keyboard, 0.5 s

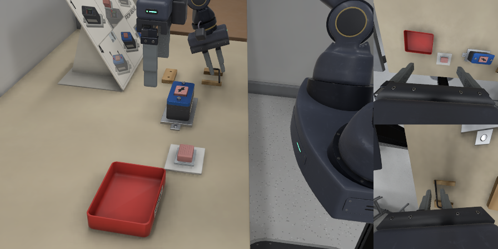R 118 477 1044, 34 94 -3, -94 34 6, 22. L -34 274 609, 0 100 0, 12 0 99, 110. Base. Camera 521, 3 54 84, 100 -6 0

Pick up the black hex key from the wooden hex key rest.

R> d7 f20 x9
